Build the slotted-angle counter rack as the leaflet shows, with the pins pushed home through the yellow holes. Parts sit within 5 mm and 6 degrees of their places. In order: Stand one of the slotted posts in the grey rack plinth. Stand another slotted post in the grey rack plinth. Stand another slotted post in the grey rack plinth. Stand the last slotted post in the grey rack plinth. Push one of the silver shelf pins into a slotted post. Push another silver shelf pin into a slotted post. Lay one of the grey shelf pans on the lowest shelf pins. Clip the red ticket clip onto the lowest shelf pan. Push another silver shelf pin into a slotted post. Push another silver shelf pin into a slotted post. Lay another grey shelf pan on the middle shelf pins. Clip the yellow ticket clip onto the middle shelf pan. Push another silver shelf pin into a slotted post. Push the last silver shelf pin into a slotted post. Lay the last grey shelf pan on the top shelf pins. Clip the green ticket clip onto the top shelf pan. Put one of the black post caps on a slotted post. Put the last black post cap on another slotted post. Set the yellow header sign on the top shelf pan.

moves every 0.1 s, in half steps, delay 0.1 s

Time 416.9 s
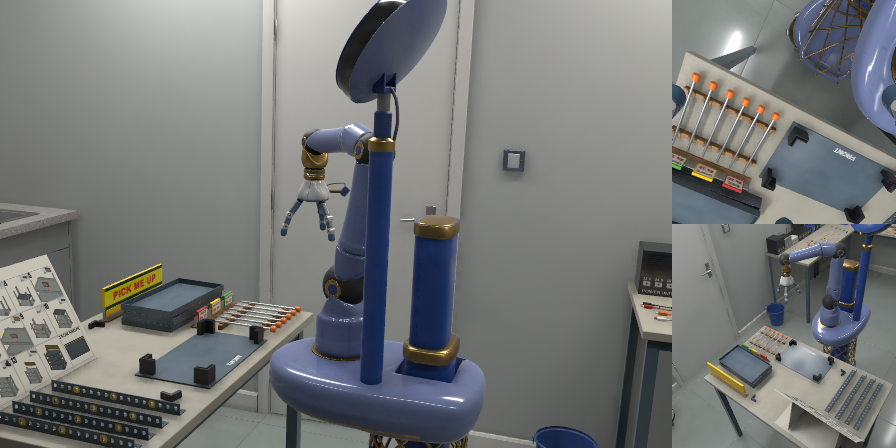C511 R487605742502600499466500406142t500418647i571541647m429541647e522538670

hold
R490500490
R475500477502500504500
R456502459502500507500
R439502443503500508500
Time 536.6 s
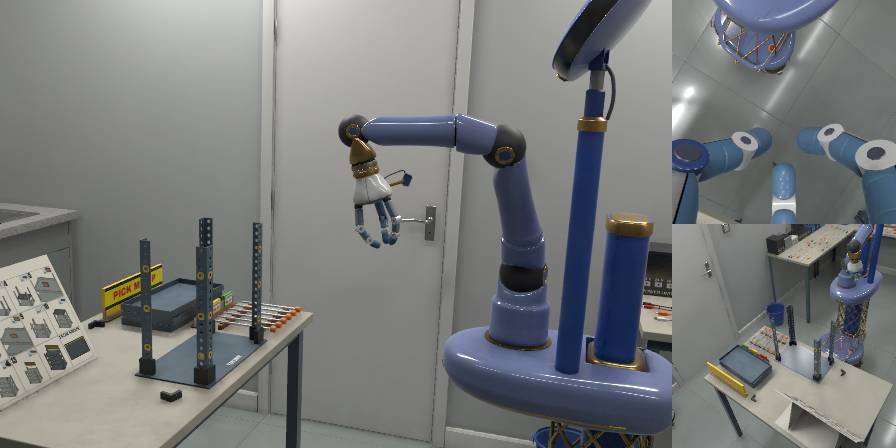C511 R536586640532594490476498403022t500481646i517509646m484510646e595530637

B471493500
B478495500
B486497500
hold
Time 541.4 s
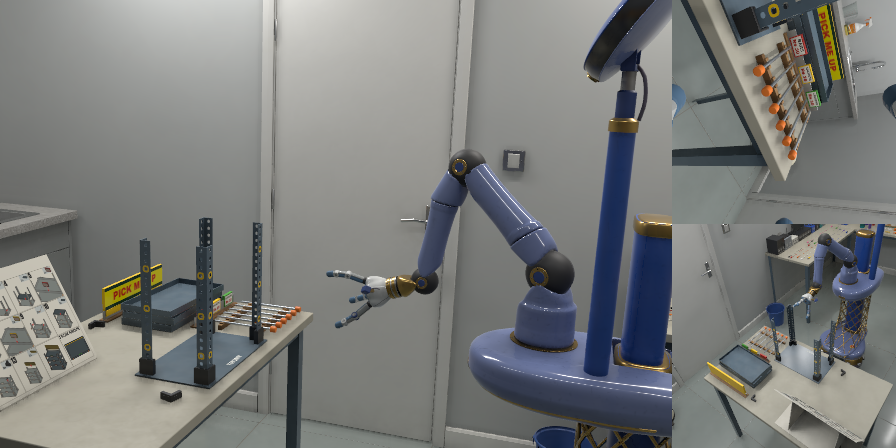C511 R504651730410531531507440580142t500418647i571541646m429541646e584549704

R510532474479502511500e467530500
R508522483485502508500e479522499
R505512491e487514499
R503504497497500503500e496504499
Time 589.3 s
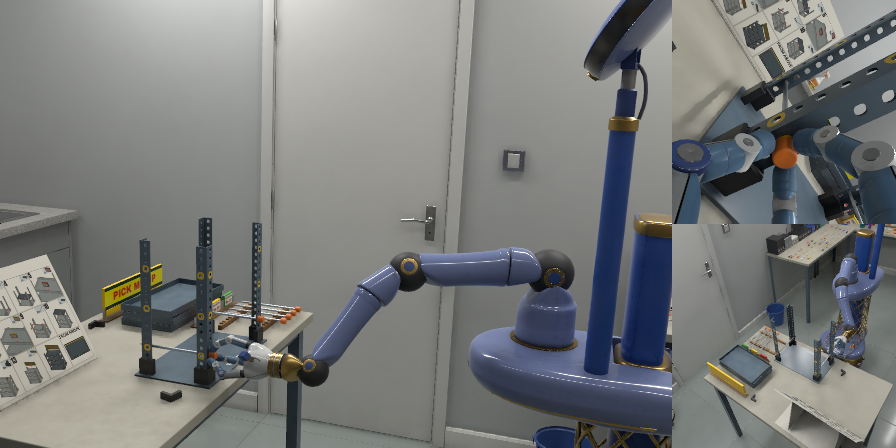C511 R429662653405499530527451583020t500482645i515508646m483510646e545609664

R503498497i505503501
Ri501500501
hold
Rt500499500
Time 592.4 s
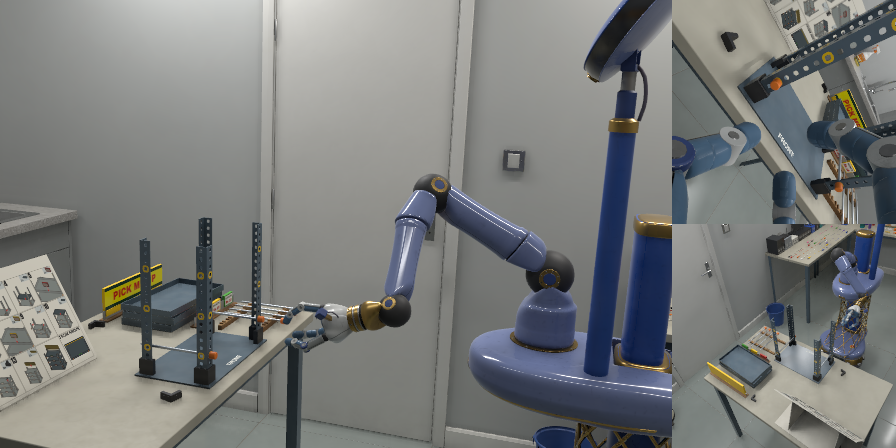C511 R479637639410534527509455589038t500473646i524514647m477514646e563557677

R520478494
R506492497500500497500
hold
hold
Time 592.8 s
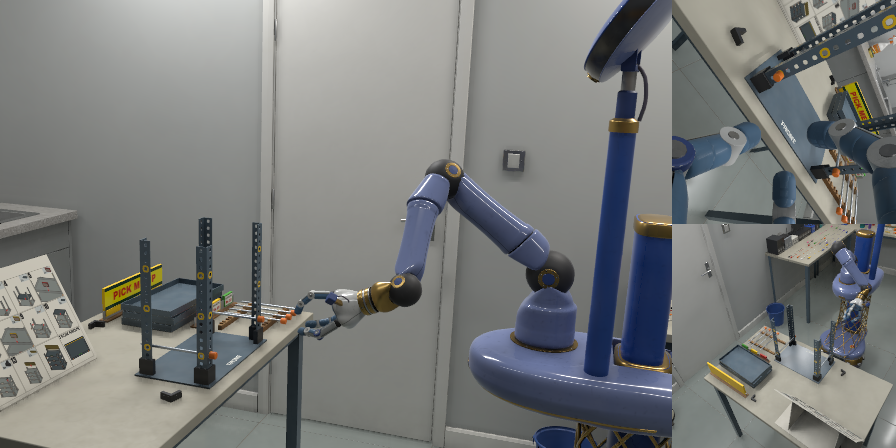C511 R482634638412539527507455589038t500473646i524514647m477514646e565554677

hold
R500496497499500499500
R495488490497496500500
R488478481493492502500e514484497
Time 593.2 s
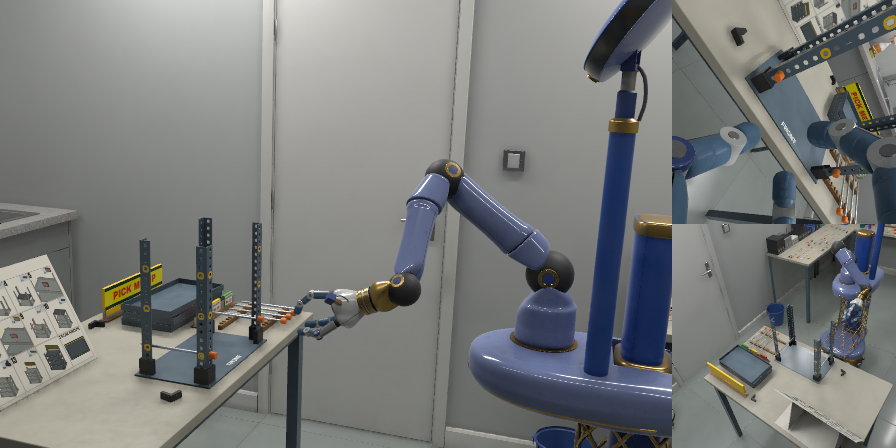C511 R482633638412540526507456590038t500473646i524514647m477514646e566553677

R482464469489486503500e521474492
R480450457487482505500e531466490
R480438445485476505500e538460489
R481424433485470505500e546454486
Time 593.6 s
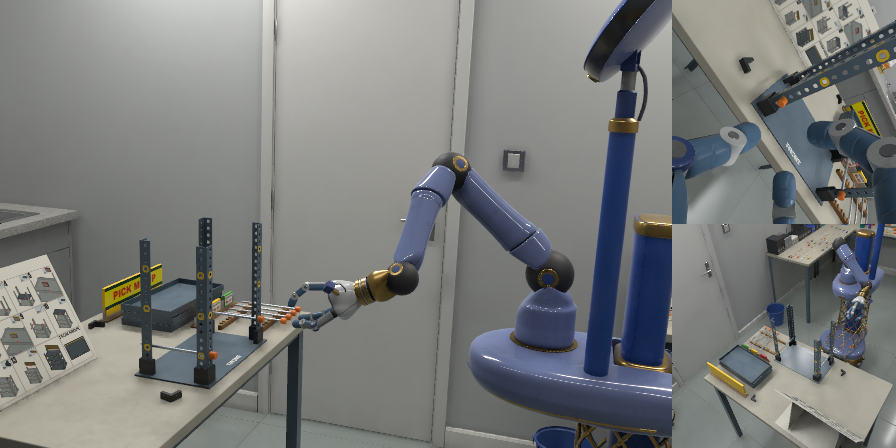C511 R479626631409539516499462593038t500473646i524514647m477514646e570548676

R488412423483466503500e553450484
R496404414483462503500e560450482
R504398411486456503500e563454482
R513396410489452500500e562458484
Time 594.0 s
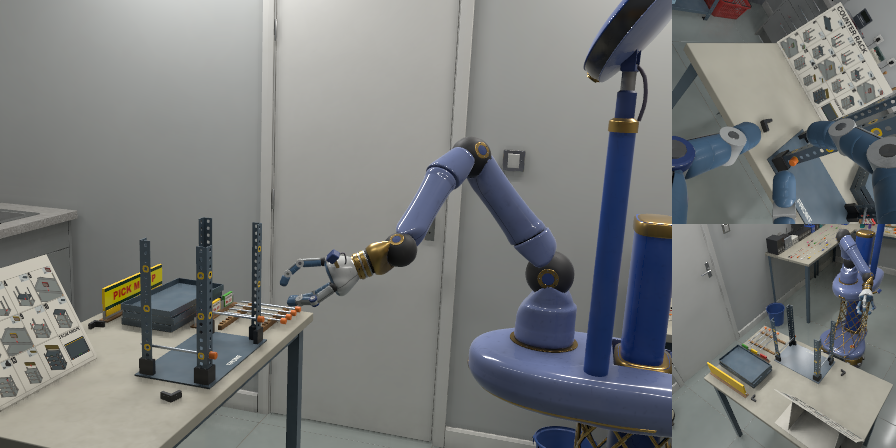C511 R476604610408536484474475593038t500473646i524514647m477514646e585536670

R524398413493450499500e559464484
R538400418498448496500e560468482
R557406427504448493500
R573412440510450490500
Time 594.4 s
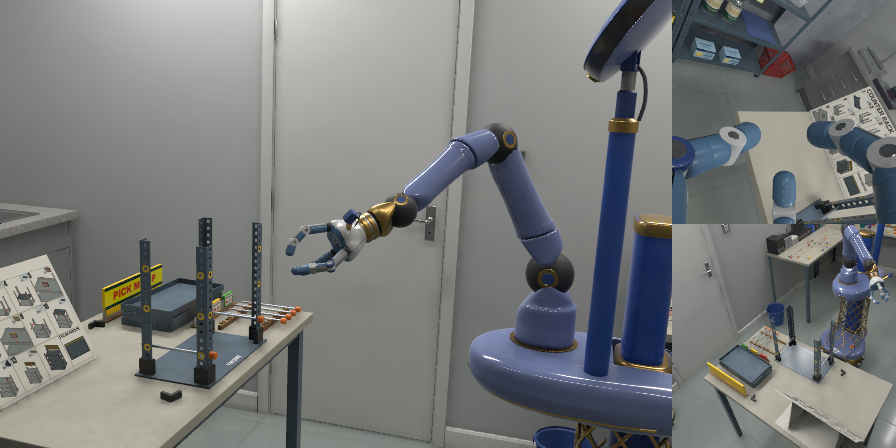C511 R483585592419537454445478581038t500473646i524514647m477514646e595530667

R586420452518450487500
R597432467525454485500
R608446481531458482500
R624462485535462478500
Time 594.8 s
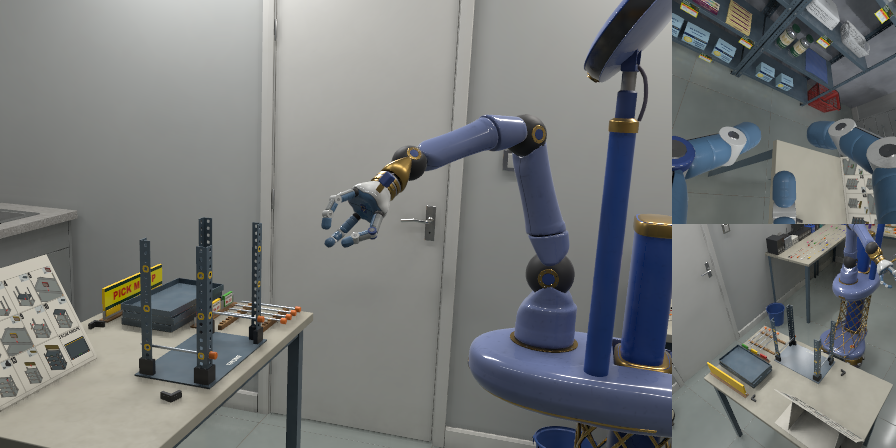C511 R506567580446553435416475549038t500473646i524514647m477514646e613524660

R635478484542466473500
R637492494550472470500
R629498508554482471500
R614494525554494477500
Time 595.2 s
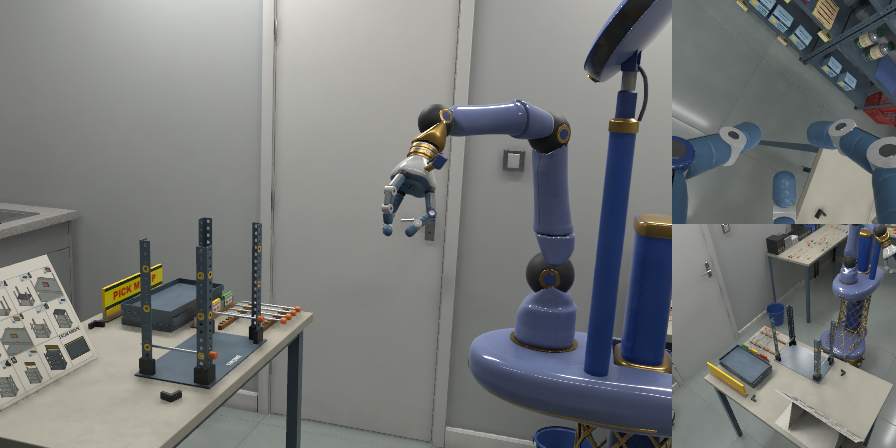C511 R533565578469577444405480524038t500473646i524514647m477514646e621523657

R597488536553502484500
R582480544549508488500
R565476547544512494500
R552474544538514497500
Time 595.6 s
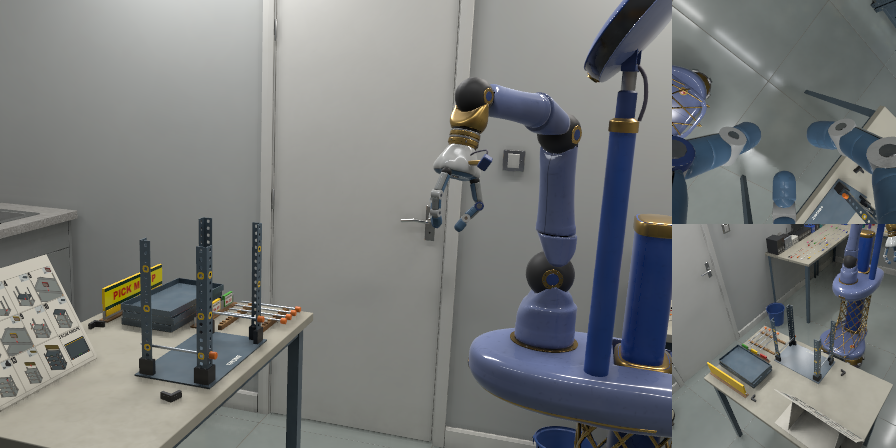C511 R556563587479595477403483517038t500473646i524514647m477514646e625522655

R541476535530512500500
R529478530524512501500
R519486521516508501500e501500493
R507494510508504500500
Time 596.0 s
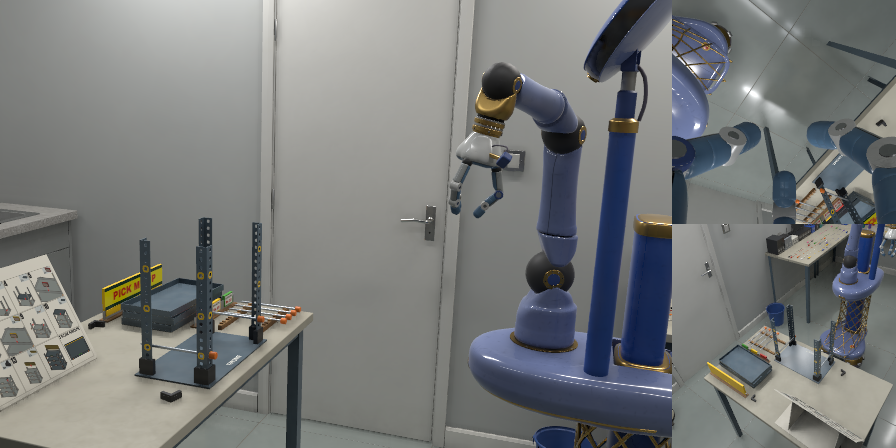C511 R565558596478597501405478522038t500473646i524514647m477514646e627522654

hold
R501500501
hold
hold
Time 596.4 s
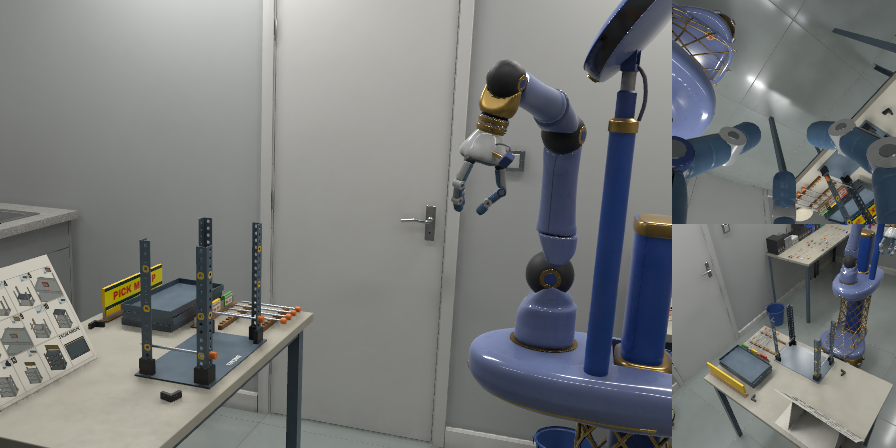C511 R566558597478597505405477523038t500473646i524514647m477514646e627522654

hold
B503500500
B507499500
B512499500
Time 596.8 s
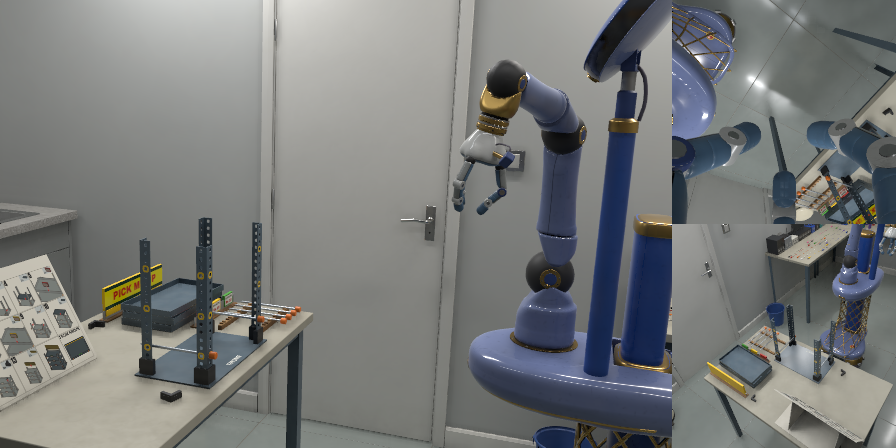C511 R566558598478597505405477523038t500473646i524514647m477514646e627522654

B516499500
B520499500
B524499500
B528498500
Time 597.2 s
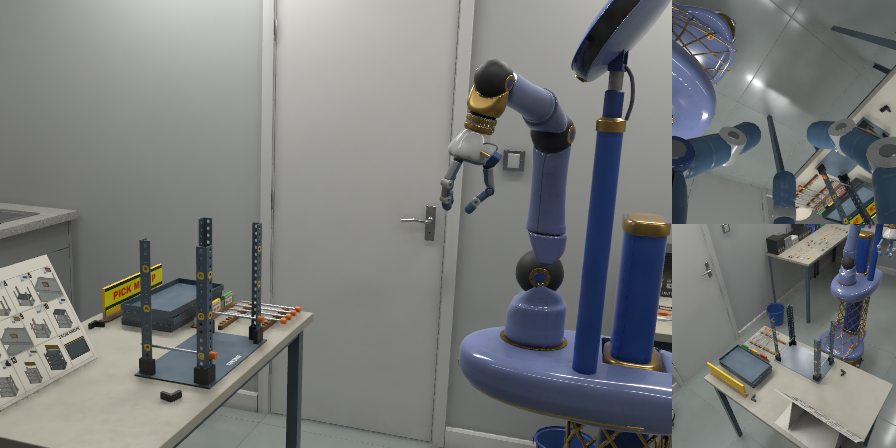C511 R559558600478597505405477523038t500473646i524514647m477514646e621522657

B532498500
B535498500
B538498500
B541498500
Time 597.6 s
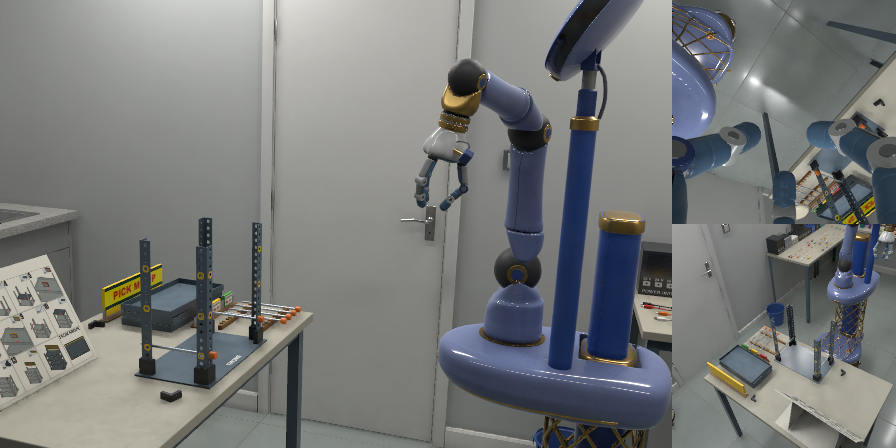C511 R547558606478597505405477523038t500473646i524514647m477514646e608522662

B543497500
B545497500
B548497500
B550497500
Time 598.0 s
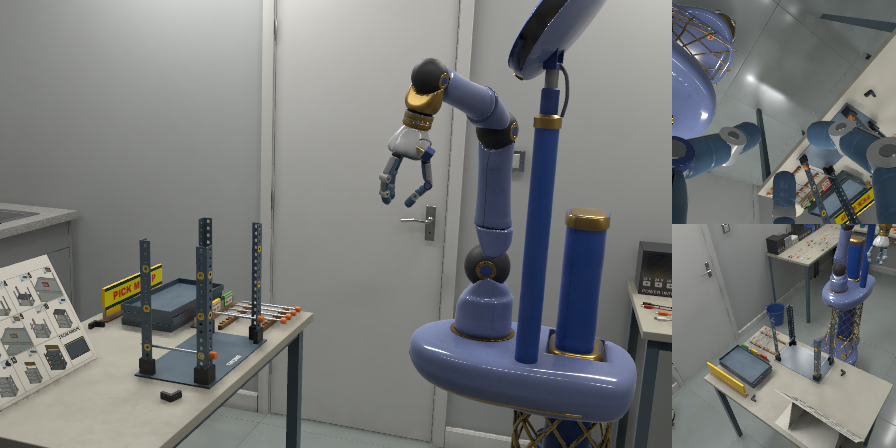C511 R527558614478597505405477523038t500473646i524514647m477514646e585522671

B550497500
B550497500
B550497500
B550497500
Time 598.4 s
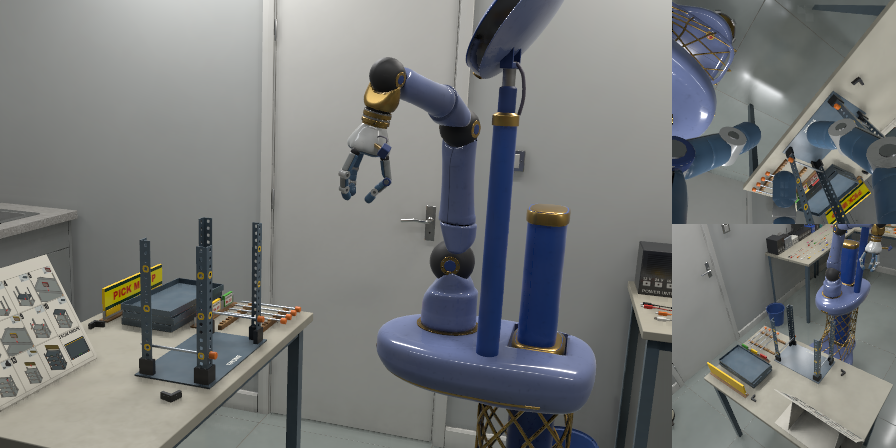C511 R506558623478597505405477523038t500473646i524514647m477514646e565522680

B551497500
B549498500
B548498500
B546497500
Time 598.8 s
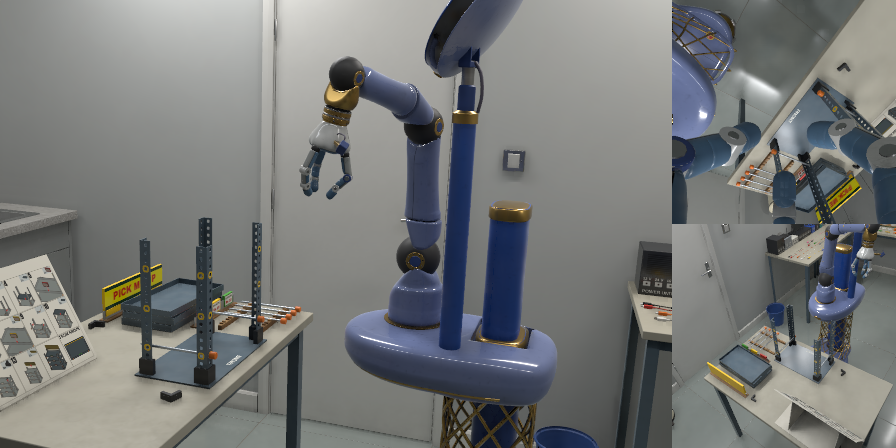C511 R486558631478597505405477523038t500473646i524514647m477514646e545522688

B544497500
B541498500
B540498500
B536498500
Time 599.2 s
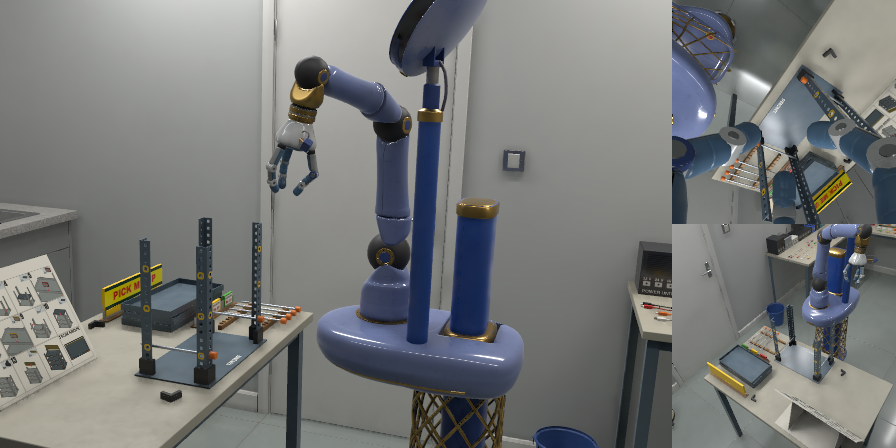C511 R470558637478597505405477523038t500473646i524514647m477514646e531522694

B533498500
B528498500
B525498500
B521499500
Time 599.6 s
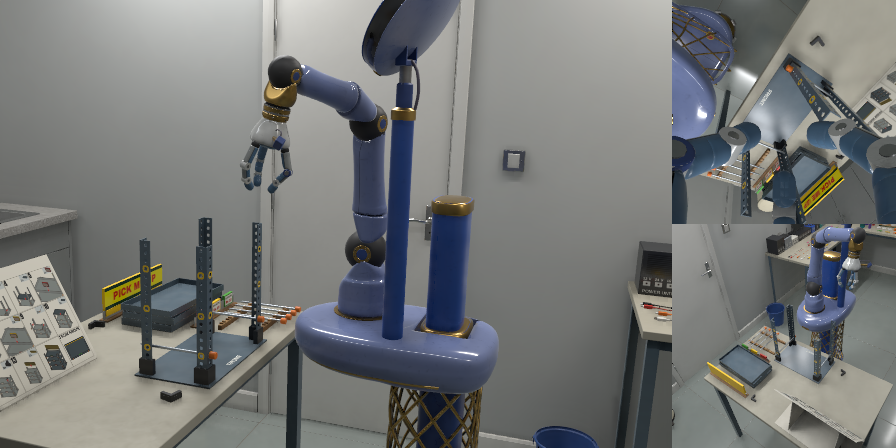C511 R455558644478597505405477523038t500473646i524514647m477514646e515522700

B517499500
B513499500
B509499500
hold
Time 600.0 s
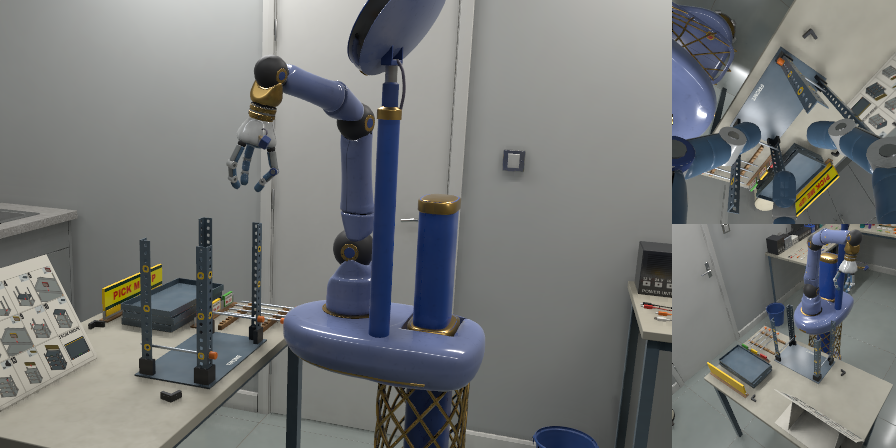C511 R449558646478597505405477523038t500473646i524514647m477514646e510522703

hold
hold
hold
hold
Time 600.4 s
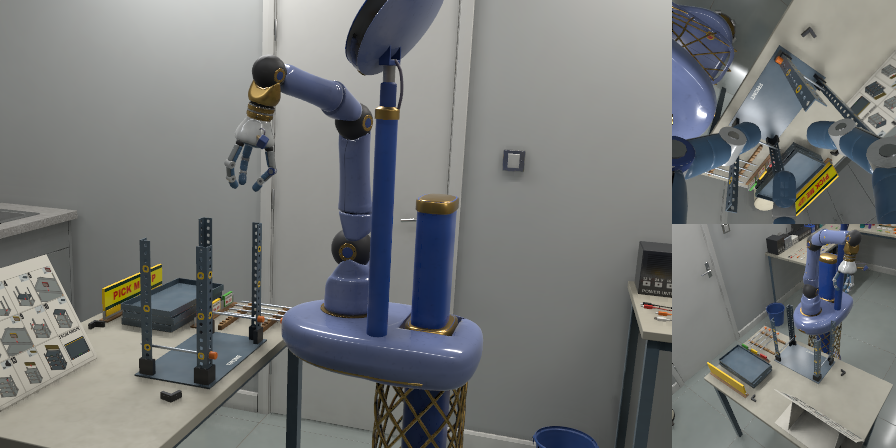C511 R449558647478597505405477523038t500473646i524514647m477514646e510522703

Rt500493502i506504501m494503502
Rt500469504i527516503m473515504
Rt500440495i552530495m447530495
Rt500435484i561535483m441534484
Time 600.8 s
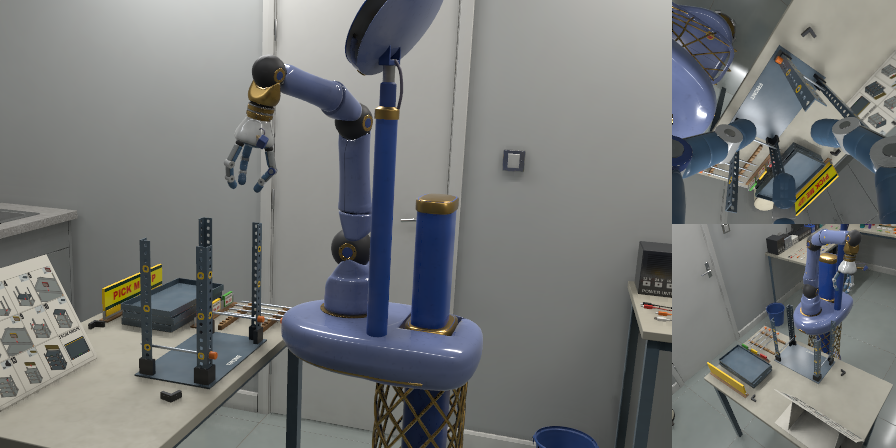C511 R449558647478597505405477523072t500454650i538522650m462522650e510522703

Rt500448477i548528478m451528478
Ri527516482
hold
hold
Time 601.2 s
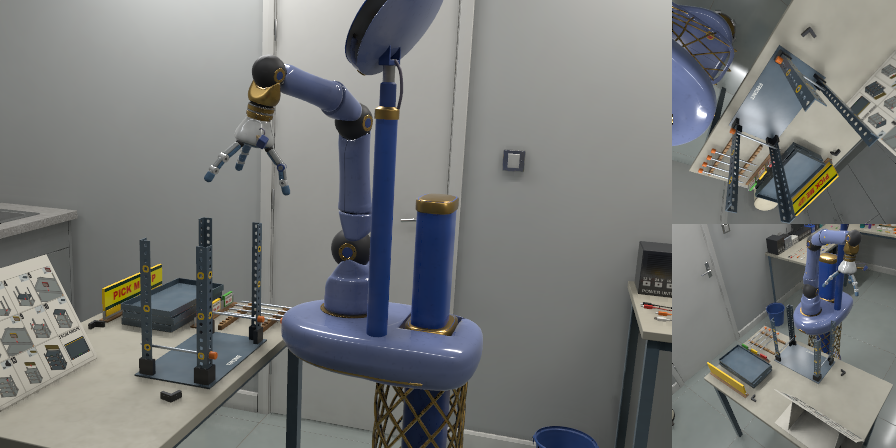C511 R449558647478597505405477523142t500401635i591553632m408553632e510522703

Rt500495495
Rt500498497
Rt500501500i499499501m501500500
R490502510t500506504i493496504m507496504
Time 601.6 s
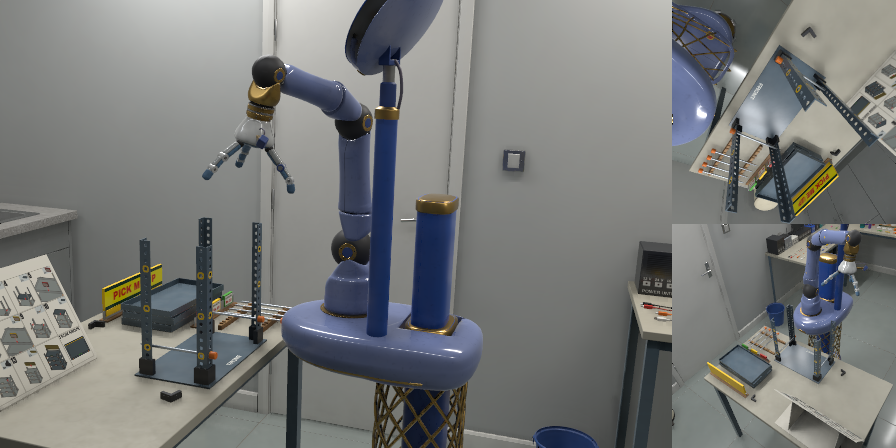C511 R449558647478597505405477523142t500392628i594554630m404555629e510522703

R480508525499502499500t500512510i490494507m511494508
R463514542498502496500t500505504i494497505m505497505
R450520557497502494500t500499500i499499501m500500499
R443524564497502494500t500502502i498499502m502499501
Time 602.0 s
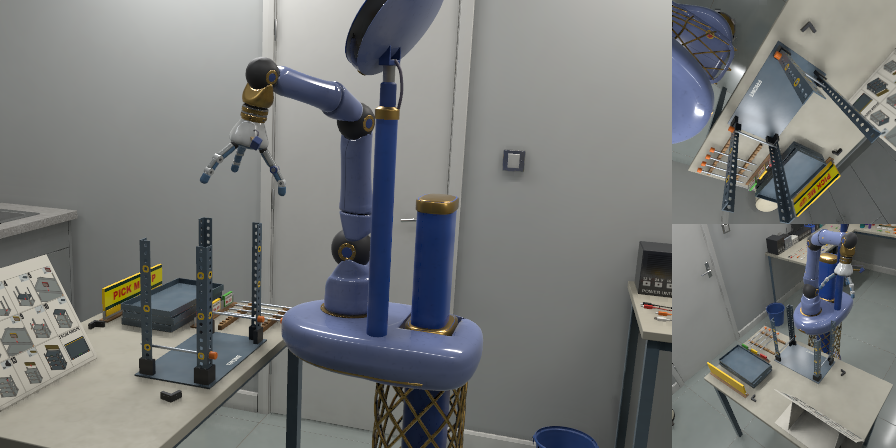C511 R442560653480598504405480524142t500400634i586550636m412551635e511522703

R443524567497504494500m501499499
R441524568498504493500t500505504m503498502
R440522567498504496500t500506503i492495505m506497504
R441522566498504496500t500501501i500499500m502499502
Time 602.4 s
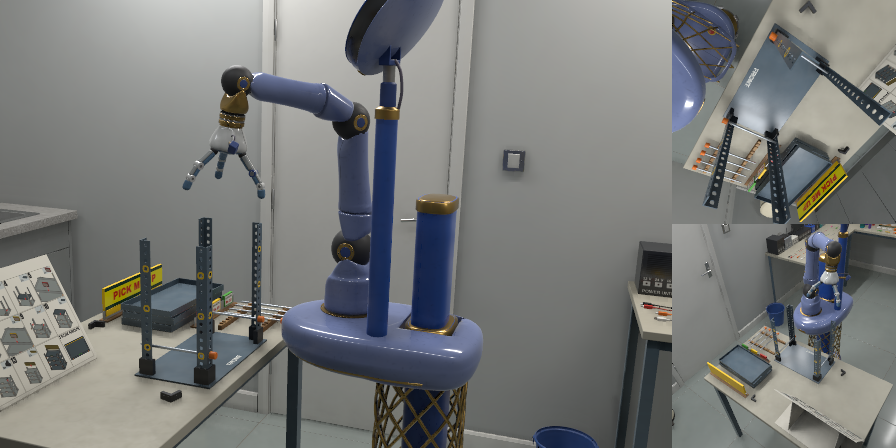C511 R430566668485599502405485527142t500402637i584549637m414549635e505522706

R443522567498502496500i501500499
R443522567498502496500
R446522567498504496500
R444522566497504494500
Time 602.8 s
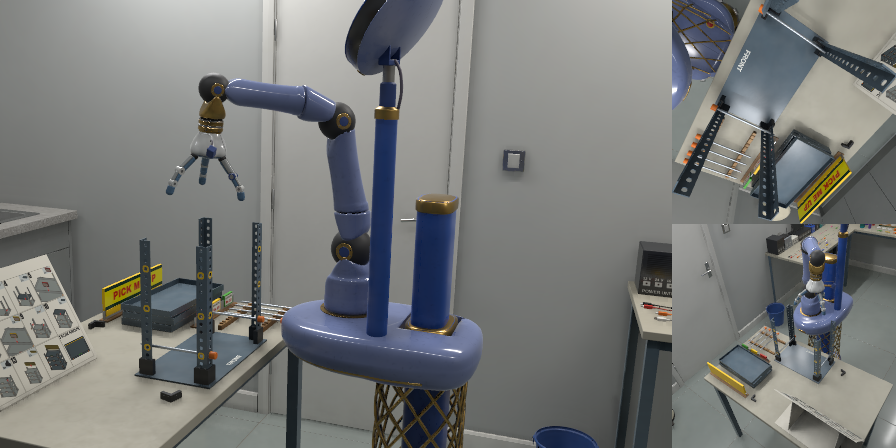C511 R418570681489599501405489529142t500403637i583548637m416549637e498523710

R440522567498504493500
R440522564500502494500
R441522566498502496500
R441522566498504496500
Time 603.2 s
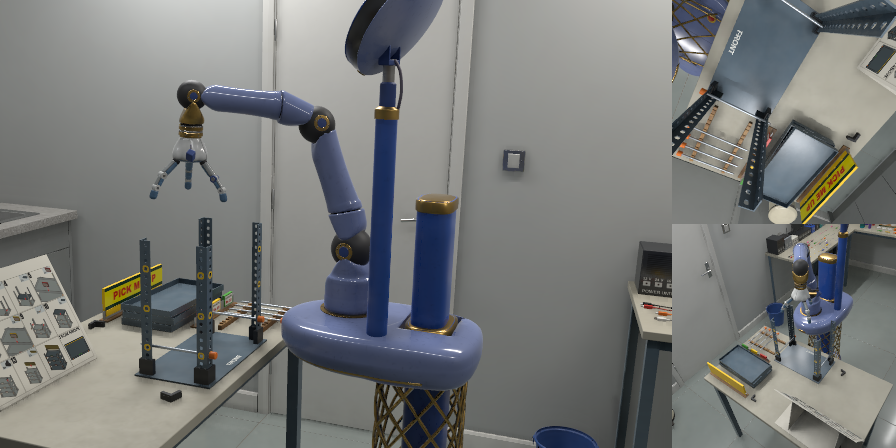C511 R404575697495600499405495531142t500403637i584548637m416549637e481528718

R440522564498504496500
R449520554498502496500
R463516542499502499500
R480508525500502500500
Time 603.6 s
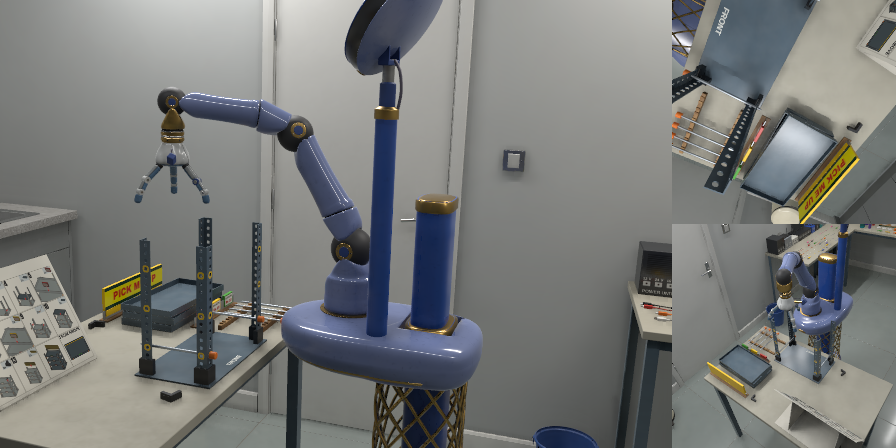C511 R393580708499600498406499533142t500403637i584548637m416549637e471534723

Re490508510
R500500500
hold
hold
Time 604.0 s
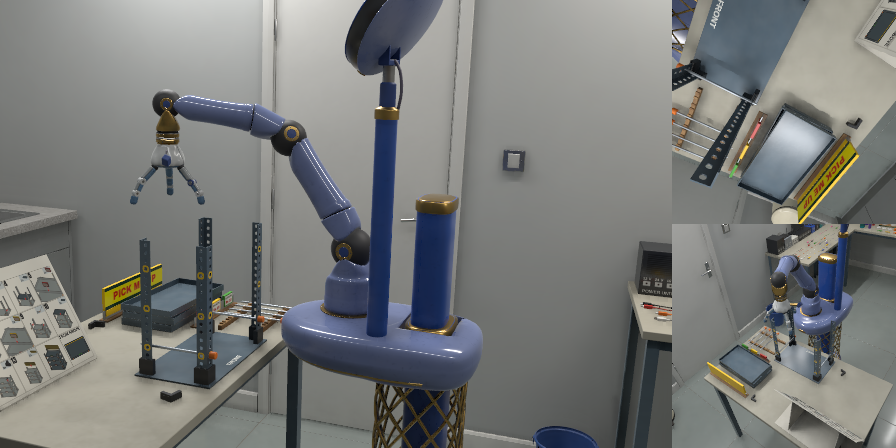C511 R390581711499600497406500534142t500403637i584548637m416549637e468536725

R500500500 B500495500
B500483500
B500470500
B500462500
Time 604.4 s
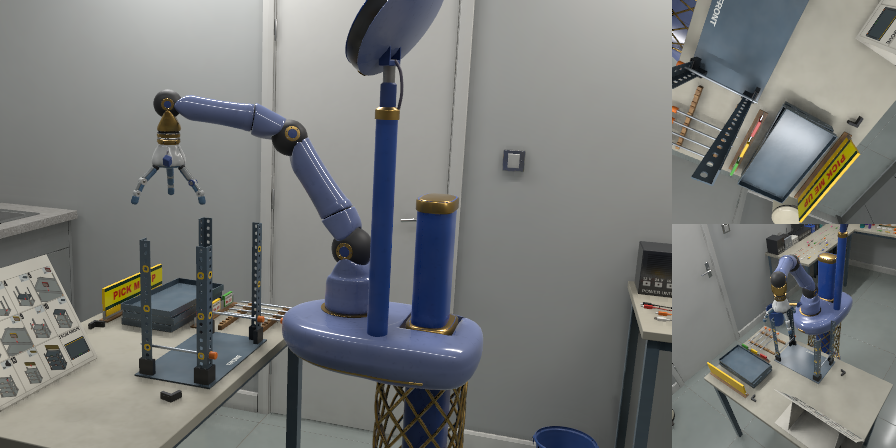C511 R392581716499600498406499534142t500403637i584548637m416549637e470536732

B500461500
B500467500
B500479500
hold
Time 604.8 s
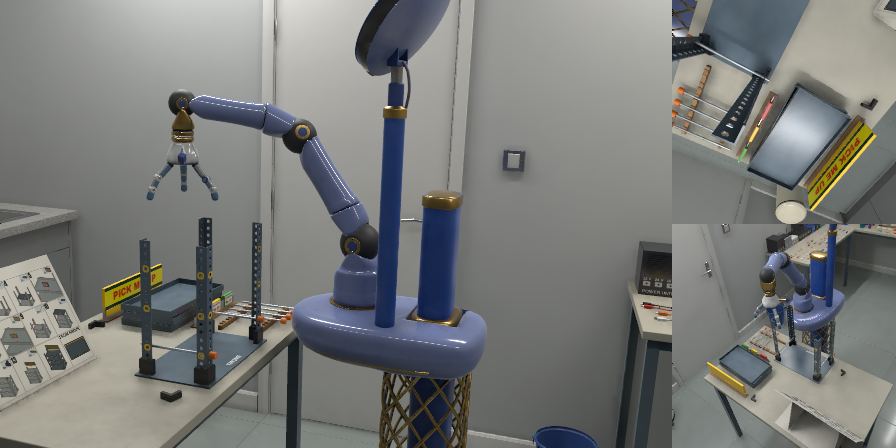C511 R397581731498600497406499534142t500403637i584548637m416549637e475536745

hold
hold
hold
hold
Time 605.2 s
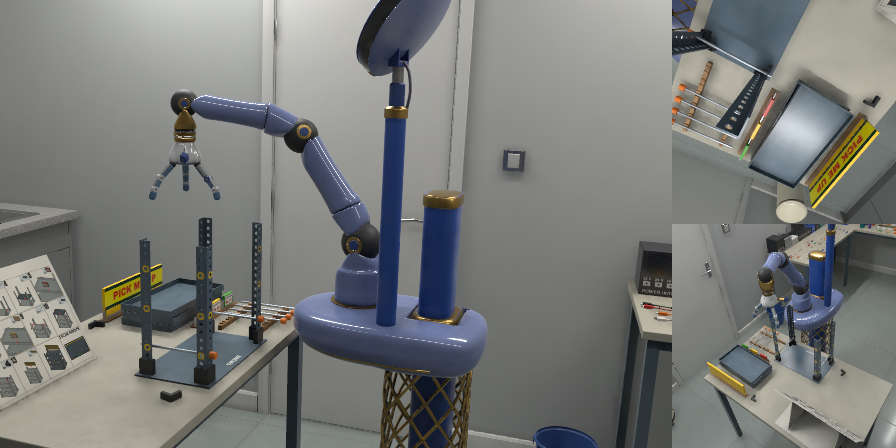C511 R397581731499600498406499534142t500403637i584548637m416549637e475536745

hold
hold
hold
R488504516t500505503i496498503m504498503
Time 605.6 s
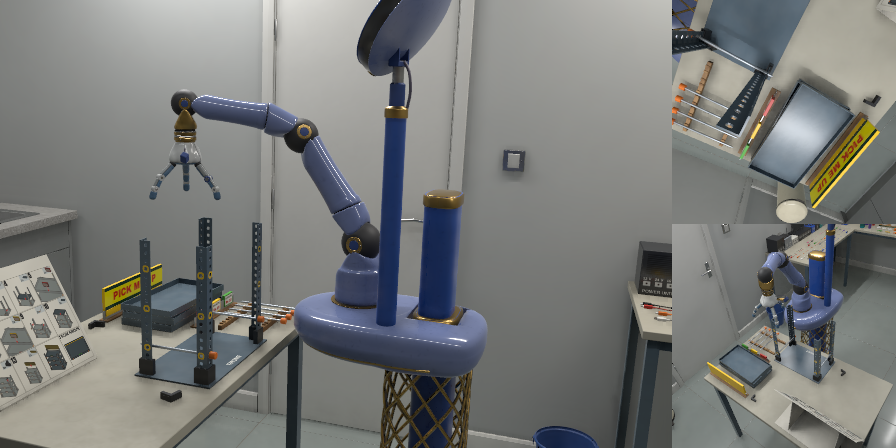C511 R397581731499600498406499534142t500403637i584548637m416549637e475536745

R474508533m505497504
R456512552i496498503
R444514566500502500500t500507503i492496504m509495504
R439518571t500501501i499500501m501500501
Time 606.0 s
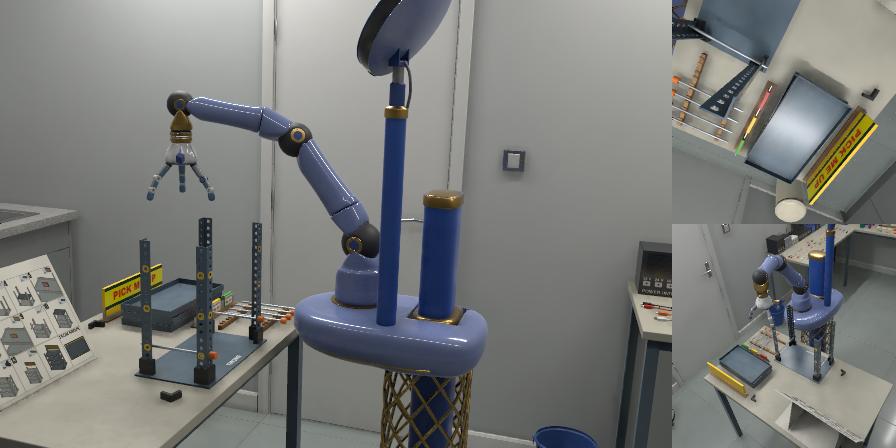C511 R392582738499600497406500534142t500407640i581546640m420546640e469540747

R440520573t500505502i493496504m508495504
R454522561t500512505i483490507m518490507
R477516530t500498499i502501499m497501498e437580471
Rm492505496e472536480
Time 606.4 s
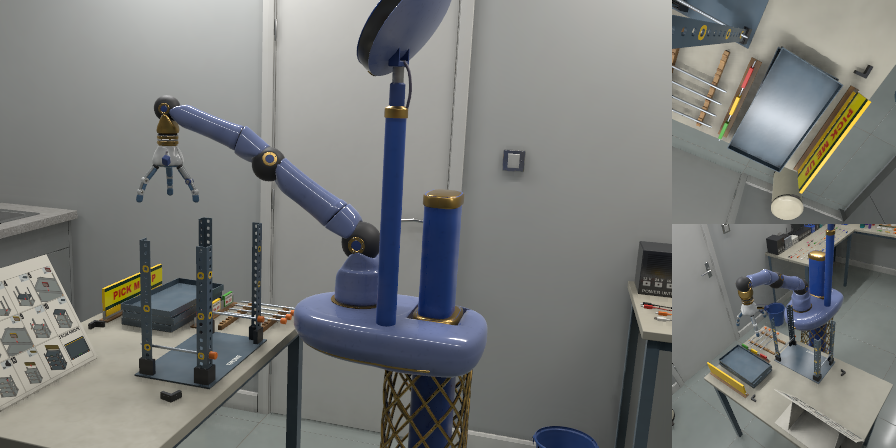C511 R379587754499600496406500535142t500417644i569540646m433539646e448563744

hold
hold
Rm498501499
hold
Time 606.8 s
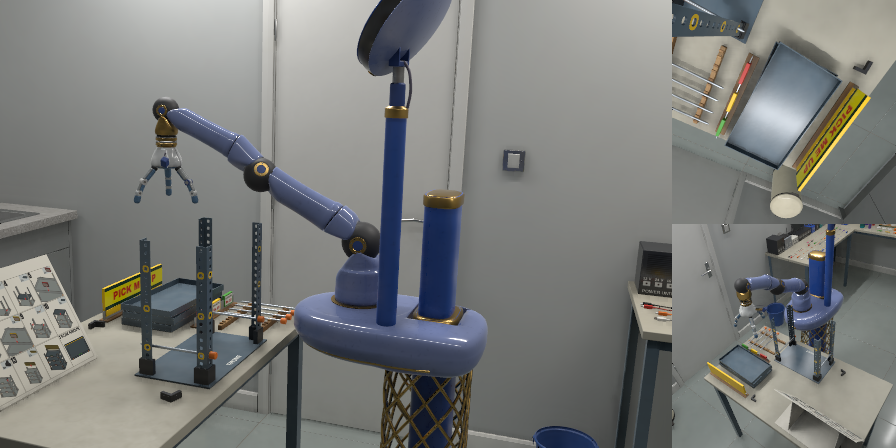C511 R379587754499600497406500535142t500408641i579546641m421546641e447564743

R500500500
R496512507e520474519
R493528513
R495548526500502500500
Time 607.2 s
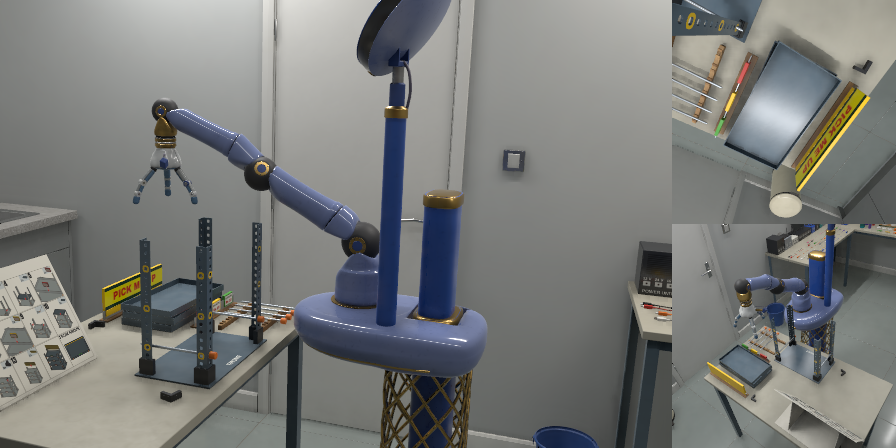C511 R378589755499600498406500535142t500408640i579546641m421546641e450560747

R488568533
R486576539
R486580539
R487580537500502503500
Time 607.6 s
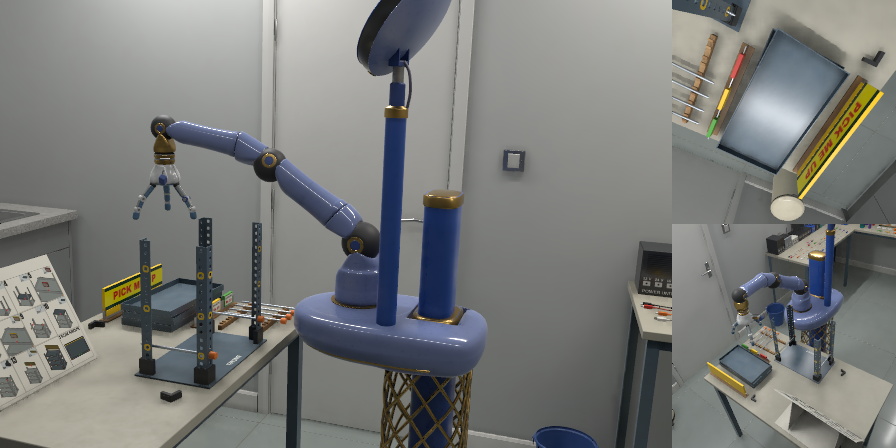C511 R376604762499600498407500536142t500408640i579546641m421546641e453559754

R488578536
R490580537
R487582537
R487582537
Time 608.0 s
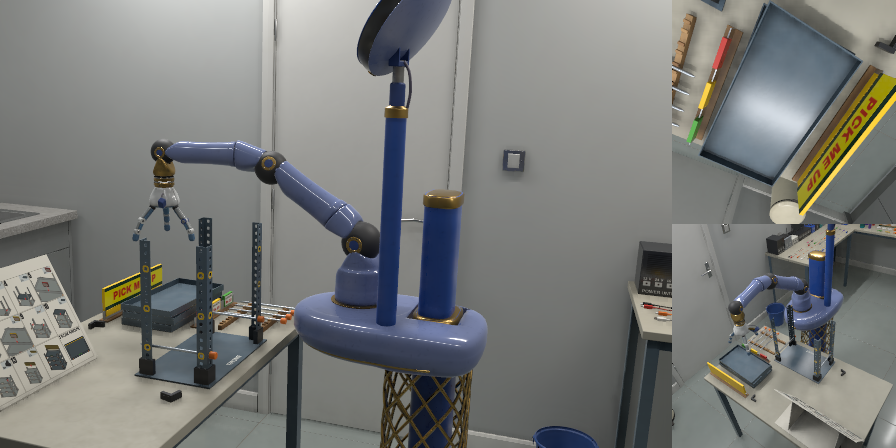C511 R373622770499600498407500537142t500408640i579546641m421546641e452563759

R488580536
R491568530
R492550523
R495528514
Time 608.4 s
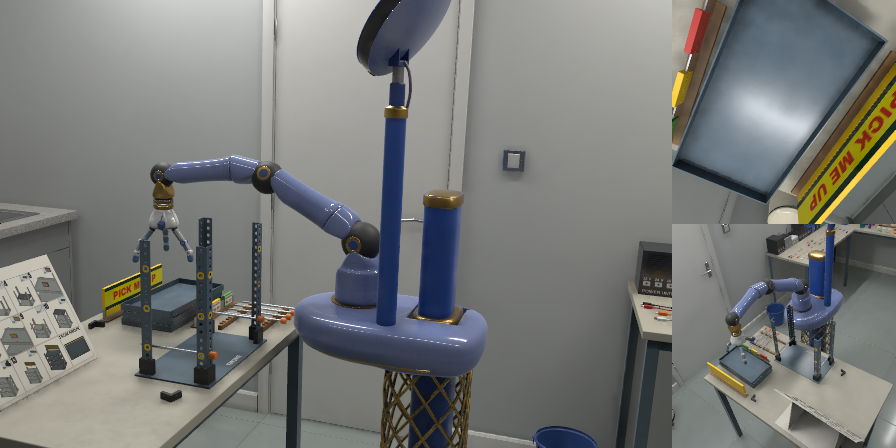C511 R371637776499600498407500536142t500408640i579546641m421546641e450569762

R499510504
hold
hold
R502510504
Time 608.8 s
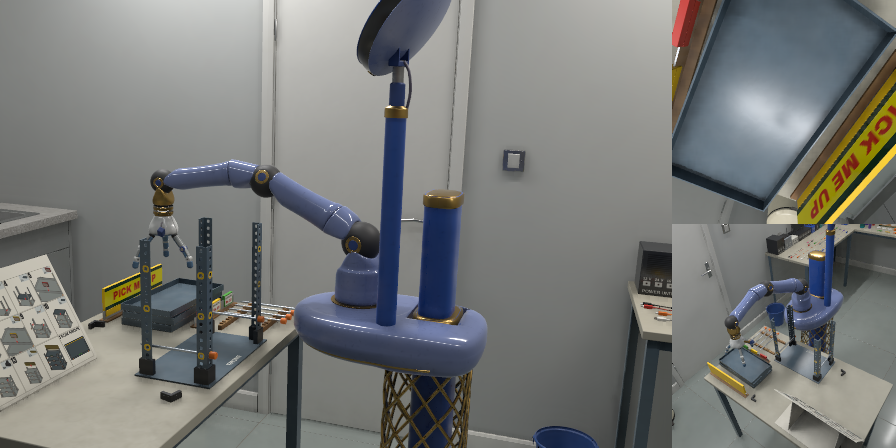C511 R370641778498600498407499536142t500408640i579546641m421546641e450571763

R502522510
R502532516500498500500
R503542517
R505548518
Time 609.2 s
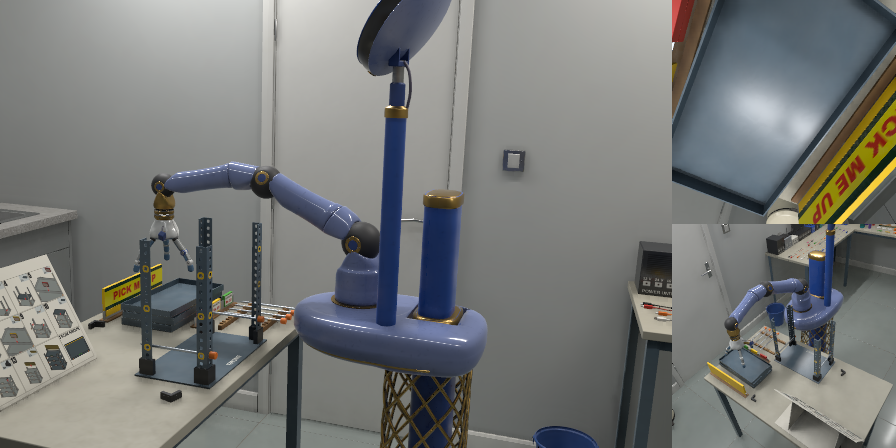C511 R370645780498600498407499536142t500408640i579546641m421546641e449573764

R503548520
R502548516500500500500
R502548510
R502550504
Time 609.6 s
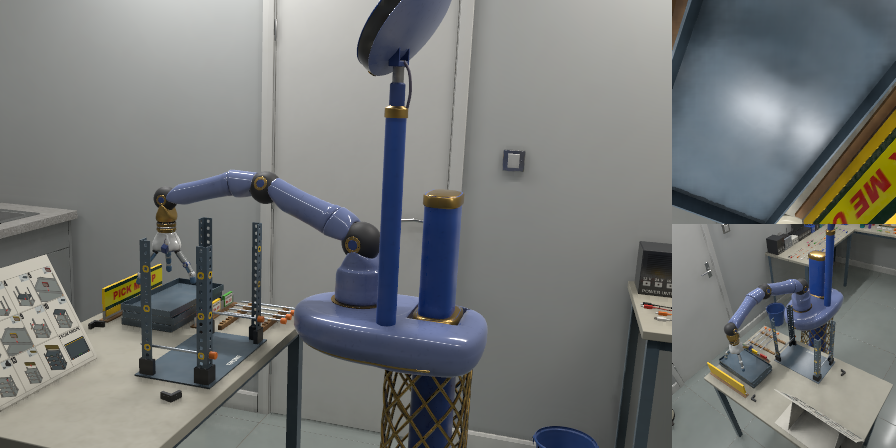C511 R371658784499600498407500536142t500408640i579546641m421546641e448578767

R501548501e498522511
R501540499
R500528500
R500514500
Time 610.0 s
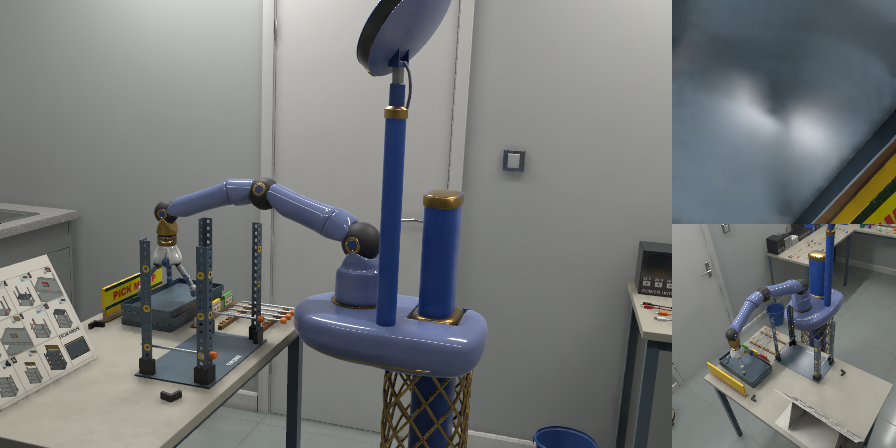C511 R371667784499600498407500536142t500408640i579546641m421546641e448582769

hold
hold
hold
R500502500t500495497i504502497m496502497
R500506500
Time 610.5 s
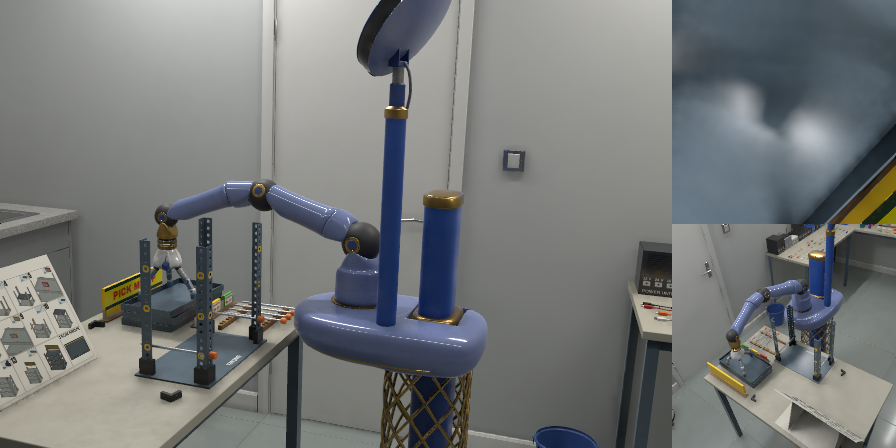C511 R371668784498600498407499536142t500408640i579546641m421546641e448582769

R500506500
R500504500t500499499
hold
hold
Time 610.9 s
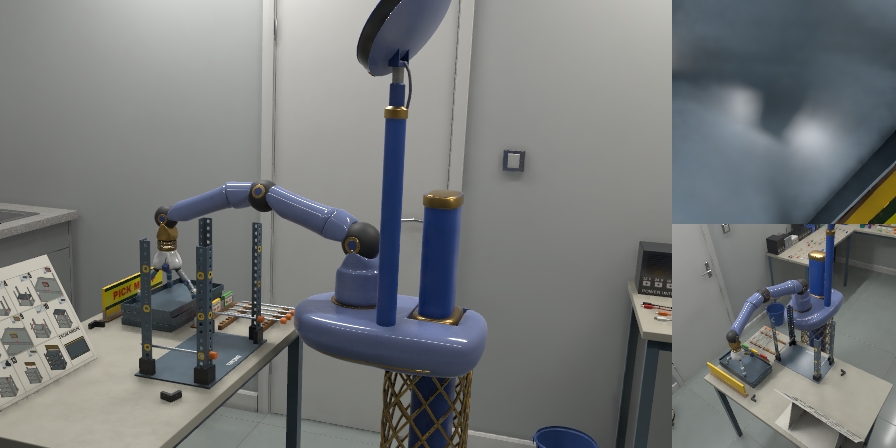C511 R371670784498600498407499536142t500404638i583548638m417548638e447583769

hold
R501500501t500498498i502501498m498501498
R501502501t500492493i508505494m492505494
R500502500t500487490i512507491m488507491
R500502500
